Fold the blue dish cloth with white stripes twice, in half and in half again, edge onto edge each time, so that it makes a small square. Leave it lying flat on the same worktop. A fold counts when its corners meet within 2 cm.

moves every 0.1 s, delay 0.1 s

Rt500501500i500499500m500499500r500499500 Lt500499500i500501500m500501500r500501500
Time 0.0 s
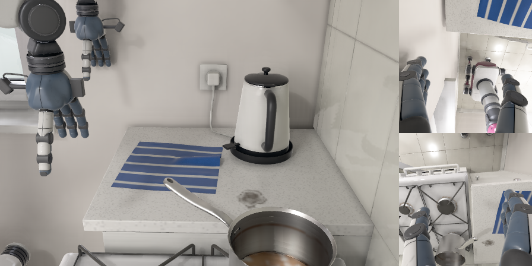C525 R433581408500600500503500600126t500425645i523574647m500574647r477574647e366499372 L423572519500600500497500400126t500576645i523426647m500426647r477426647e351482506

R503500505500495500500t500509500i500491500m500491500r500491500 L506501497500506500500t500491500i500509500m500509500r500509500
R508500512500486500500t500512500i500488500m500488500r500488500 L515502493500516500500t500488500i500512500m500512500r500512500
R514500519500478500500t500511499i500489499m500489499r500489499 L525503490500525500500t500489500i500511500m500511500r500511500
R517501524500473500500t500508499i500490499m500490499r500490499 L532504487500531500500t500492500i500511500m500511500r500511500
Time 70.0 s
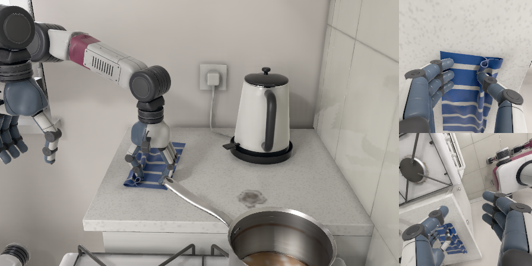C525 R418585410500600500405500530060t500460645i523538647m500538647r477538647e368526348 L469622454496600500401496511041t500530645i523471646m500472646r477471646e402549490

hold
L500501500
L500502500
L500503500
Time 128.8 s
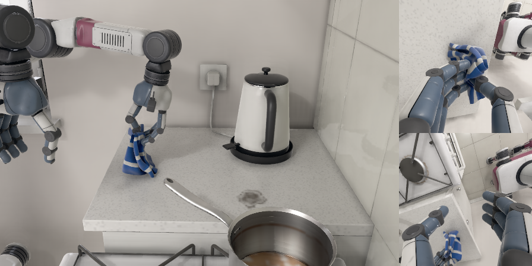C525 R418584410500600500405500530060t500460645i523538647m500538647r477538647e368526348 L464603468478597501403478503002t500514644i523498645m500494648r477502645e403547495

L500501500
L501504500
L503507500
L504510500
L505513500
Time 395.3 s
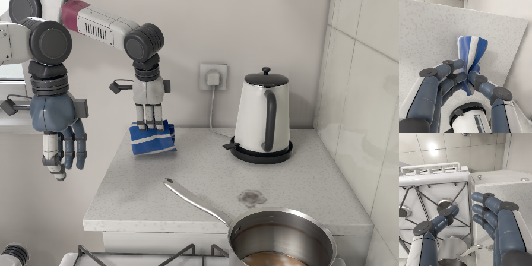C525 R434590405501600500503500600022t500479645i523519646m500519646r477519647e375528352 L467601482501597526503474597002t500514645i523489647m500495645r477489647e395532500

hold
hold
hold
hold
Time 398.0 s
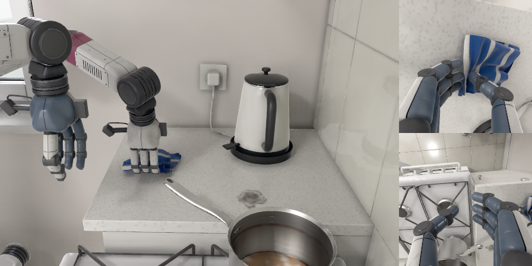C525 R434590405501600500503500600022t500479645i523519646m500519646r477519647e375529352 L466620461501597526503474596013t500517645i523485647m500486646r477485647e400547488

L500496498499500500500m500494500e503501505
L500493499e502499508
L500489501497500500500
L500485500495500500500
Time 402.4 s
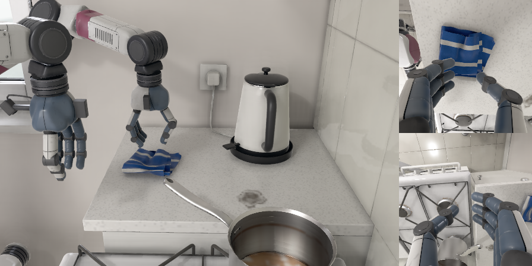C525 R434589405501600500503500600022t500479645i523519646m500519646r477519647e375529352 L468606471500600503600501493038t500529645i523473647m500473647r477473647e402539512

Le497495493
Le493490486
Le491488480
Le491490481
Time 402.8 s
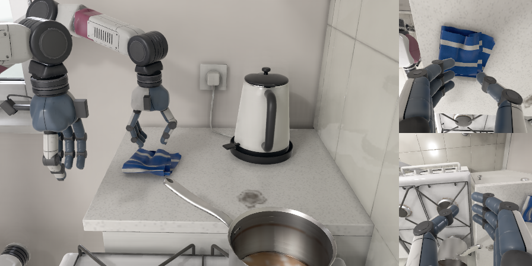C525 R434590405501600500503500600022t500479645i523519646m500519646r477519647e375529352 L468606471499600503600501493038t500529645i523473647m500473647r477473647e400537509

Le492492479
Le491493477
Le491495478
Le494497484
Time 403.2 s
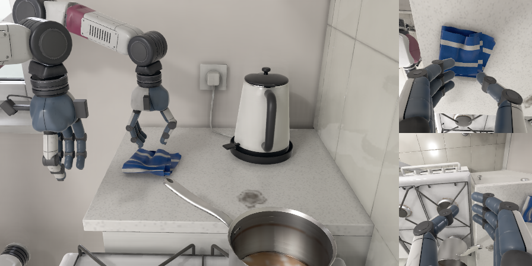C525 R434590405500600500503500600022t500479645i523519646m500519646r477519647e375529352 L468606471499600503600501493038t500529645i523473647m500473647r477473647e397534500

hold
hold
hold
hold
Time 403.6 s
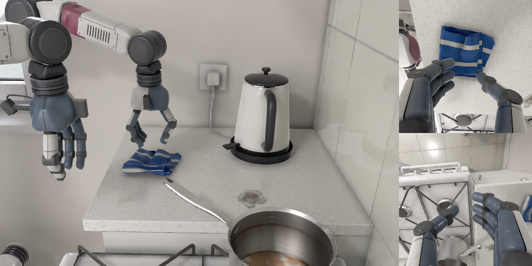C525 R434590405501600500503500600022t500479645i523519646m500519646r477519647e375529352 L468606471500600503600501493038t500529645i523473647m500473647r477473647e395533496

L500503507
L500508515499500500500e502497517
L501512520498500500500e504497525
L500512522497500499500e502496527
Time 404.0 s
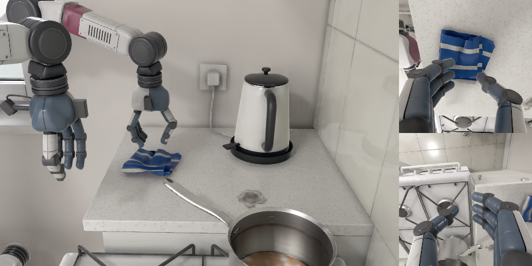C525 R434590405501600500503500600022t500479645i523519646m500519646r477519647e375528352 L468607474500600503600501493038t500529645i523473647m500473647r477473647e395533499

L500510518e503498521
L500506513499500500500e501499513
L500505507
L501502503
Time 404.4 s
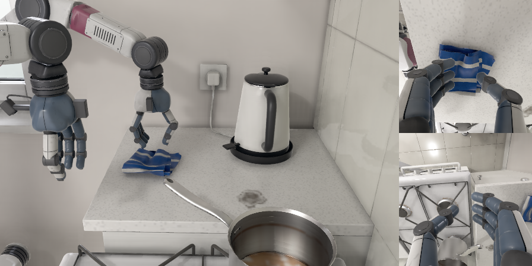C525 R434589405501600500503500600022t500479645i523519646m500519646r477519647e375529352 L468612481500600500600500493038t500529645i523473647m500473647r477473647e397532507

hold
hold
L497503500500503498500
L495507499500507496500e495492507
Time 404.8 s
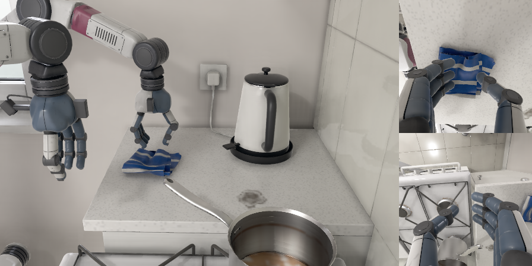C525 R434590405501600500503500600022t500479645i523519646m500519646r477519647e375529352 L469612482500600500600500493038t500529645i523473647m500473647r477473647e397532508

L494509499500507496500e495493512
L495510499499506497500e497496512
L497512499499504498500e501500507
L499510500e502502505
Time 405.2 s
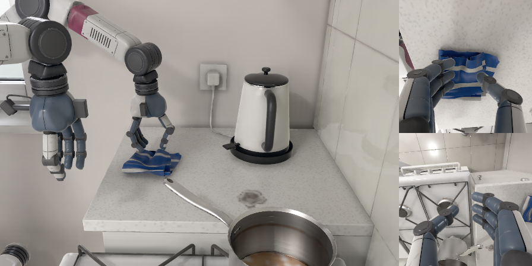C525 R434590405500600500503500600022t500479645i523519646m500519646r477519647e375529352 L467616482505600499599495484038t500529645i523473647m500473647r477473647e395529512

L499510500e504505505
L500510500e505506505
L501509500e504505503
L500505500e502503501
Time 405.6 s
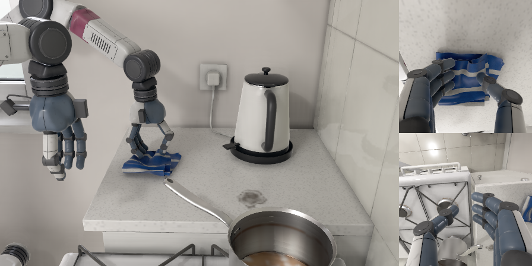C525 R434590405501600500503500600022t500479645i523519646m500519646r477519647e375529352 L466620482506600499598494483038t500529645i523473647m500473647r477473647e397531514

hold
hold
hold
hold
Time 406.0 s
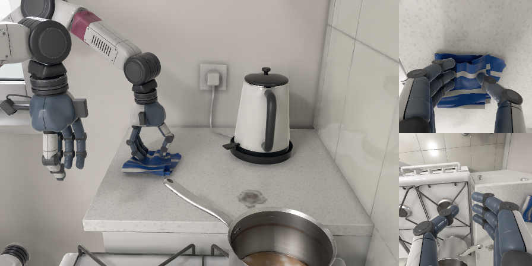C525 R434589405501600500503500600022t500479645i523519646m500519646r477519647e375528352 L466621482506600499598494483038t500529645i523473647m500473647r477473647e397532514

hold
L500501500501500501500
L500502500501500502500
L500502500500500502500
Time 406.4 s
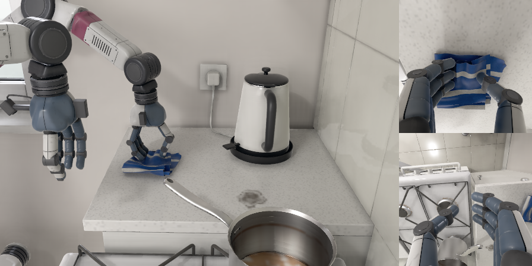C525 R434589405501600500503500600022t500479645i523519646m500519646r477519647e375528352 L466621482506600499598494483038t500529645i523473647m500473647r477473647e397532514

L500501500
L500501500500500501500
Li500499500
hold
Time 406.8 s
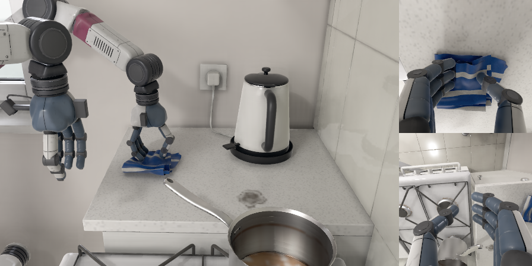C525 R434589405501600500503500600022t500479645i523519646m500519646r477519647e375528352 L466622482503600499598497482038t500529645i523474647m500473647r477473647e398533514

hold
Lt500512500
Lt500514500
hold
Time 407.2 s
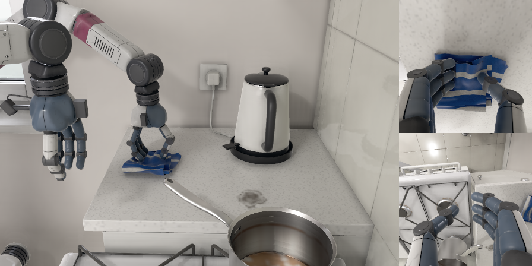C525 R434590405501600500503500600022t500479645i523519646m500519646r477519647e375528352 L466622482503600500598497482043t500533645i523473647m500473647r477473647e398533513

hold
hold
hold
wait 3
L500493500
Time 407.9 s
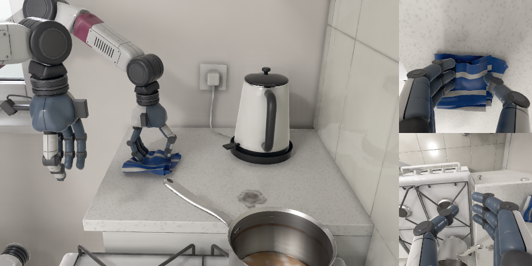C525 R434590405501600500503500600022t500479645i523519646m500519646r477519647e375528352 L466622482503600500598497482052t500542645i523473647m500473647r477473647e398533513

L500486500
L500483500
L500485500
L500504500
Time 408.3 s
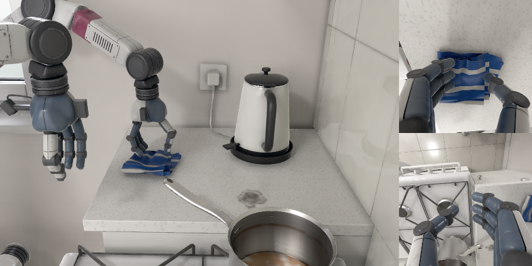C525 R434589405501600500503500600022t500479645i523519646m500519646r477519647e375528352 L466618482503600500598497482052t500542645i523473647m500473647r477473647e397532514

hold
hold
hold
hold
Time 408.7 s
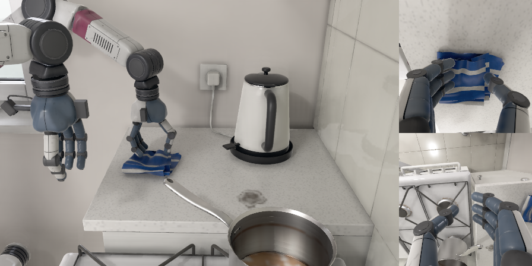C525 R434590405500600500503500600022t500479645i523519646m500519646r477519647e375528352 L466619482503600500598497482052t500542645i523473647m500473647r477473647e397532514

L500497500
L501494500
L501491500
L500492500
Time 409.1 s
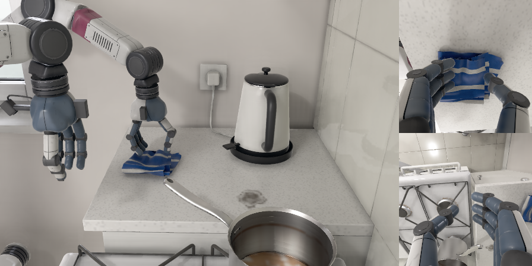C525 R434590405500600500503500600022t500479645i523519646m500519646r477519647e375528352 L466617482503600500598497483052t500542645i523473647m500473647r477473647e397532514

L500495500
hold
hold
hold
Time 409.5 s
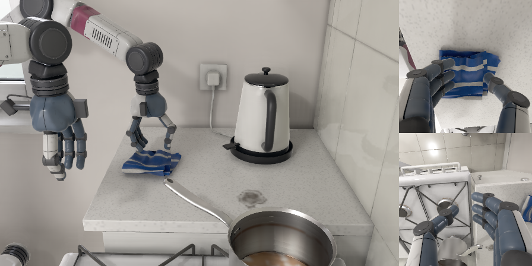C525 R434590405501600500503500600022t500479645i523519646m500519646r477519647e375528352 L466615482503600500598497483052t500542645i523473647m500473647r477473647e397531514

L495501502t500496500i500504500m500504500r500504500
L491501504500501499500t500488500i500512500m500512500r500512500e497494508
L490501506t500488500i500512500m500512500r500512500e495493513
L490501506500501499500t500488500i500512500m500511500r500511500e495494515
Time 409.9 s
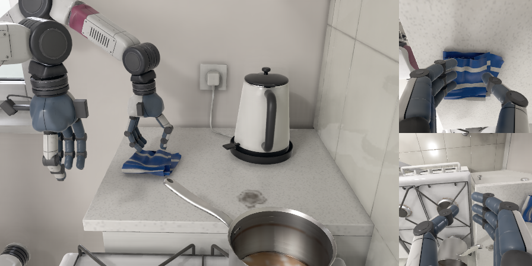C525 R434590405501600500503500600022t500479645i523519646m500519646r477519647e375529352 L465615483503600500598497482044t500539645i523477647m500477647r477477647e396529516

L492501504t500488500i500506500m500505500r500505500e498497510
L496503502t500488500i500504500m500504500r500504500e499500508
L499504501t500488500e502503507
L499504501t500491500m500501500r500501500e504505506
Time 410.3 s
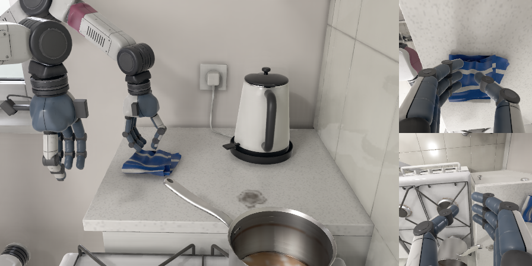C525 R434590405501600500503500600022t500479645i523519646m500519646r477519647e375528352 L462616484504600500598496481018t500523645i523488647m500487647r477487647e394528520

L500506500t500494498i500504499m500504499r500504499
L501508500t500497500i500500499m500501500r500501500
L500510500500500501500t500495498i500502499m500503499r500502499
L499511500t500488496i500505498m500505498r500505498
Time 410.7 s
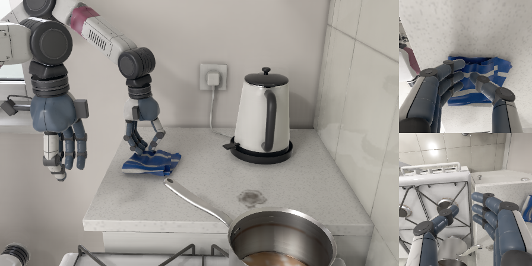C525 R434590405501600500503500600022t500479645i523519646m500519646r477519647e375529352 L462619485504600500598496481009t500516644i523490646m500490646r477490646e396530522

L500510500500500501500t500499500i500499500m500499500r500499500
L501508500t500496499i500502500m500502500r500503500
L500504500500500501500t500503502i500496501m500496501r500496501
Lt500502502
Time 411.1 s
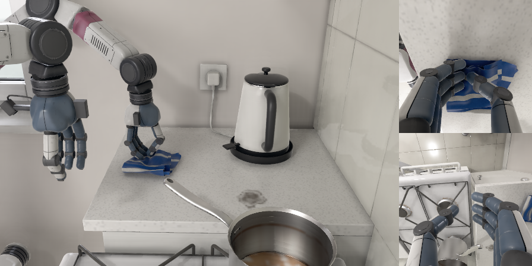C525 R434590405501600500503500600022t500479645i523519646m500519646r477519647e375529352 L462623485503600500598497481001t500511643i523491646m500492646r477492646e397532521

Lm500496501r500495501
Lm500497501r500496501
Lm500497501
Lr500497501
Lm500497501
Lt500502500
Lt500509500
Lt500516500
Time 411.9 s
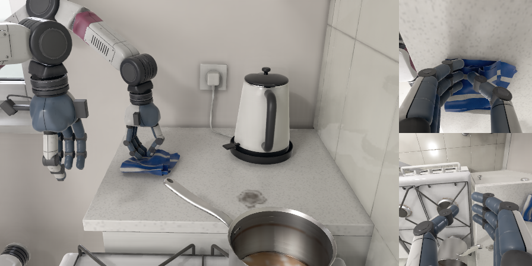C525 R434590405501600500503500600022t500479645i523519646m500519646r477519647e375529352 L461623485502600500598498481006t500513644i523488646m500489646r477488646e397532521

Lt500517501m500497502
hold
Lt500508500
Lt500505500m500497501r500498501
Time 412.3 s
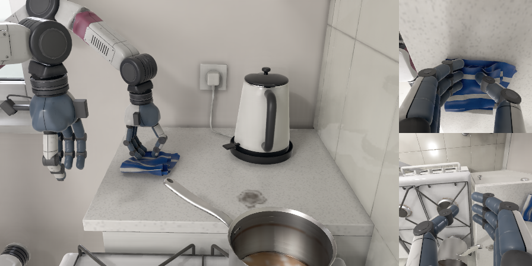C525 R434590405501600500503500600022t500479645i523519646m500519646r477519647e375529352 L461623485502600500598498481020t500526645i523488646m500489647r477488646e397532521

hold
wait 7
Lt500511500
hold
hold
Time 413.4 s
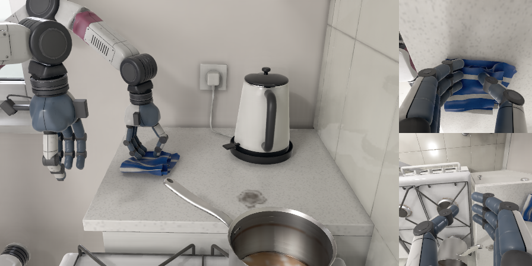C525 R434590405501600500503500600022t500479645i523519646m500519646r477519647e375529352 L461623485502600500598498481027t500534645i523488646m500489647r477488647e397532521

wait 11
Lt500505500
Lt500512500
hold
hold
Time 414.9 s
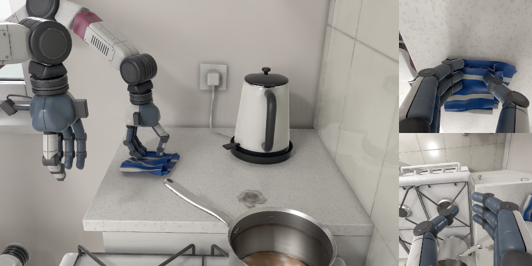C525 R434590405501600500503500600022t500479645i523519646m500519646r477519647e375529352 L461623485502600500598498481035t500542645i523488646m500489647r477488647e397532521

hold
hold
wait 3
Lt500509500
hold
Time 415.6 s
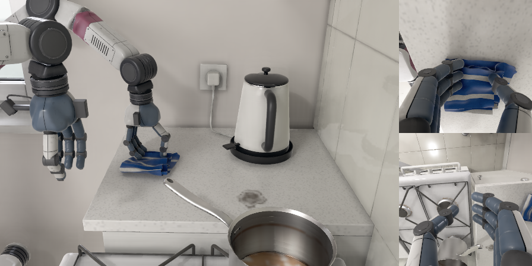C525 R434590405501600500503500600022t500479645i523519646m500519646r477519647e375529352 L461623485502600500598498481045t500551645i523488646m500489647r477488647e397532521

Lt500509500
Lt500508500
Lt500507500
Lt500506500
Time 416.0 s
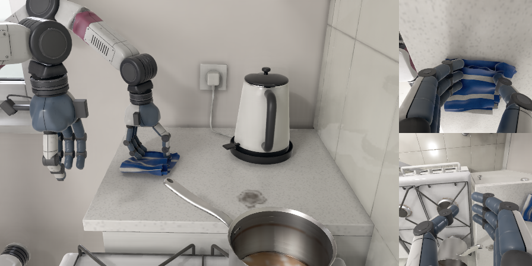C525 R434590405501600500503500600022t500479645i523519646m500519646r477519647e375529352 L461623485502600500598498481055t500561645i523488646m500489647r477488647e397532521

hold
hold
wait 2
Le498495491
Le495492479
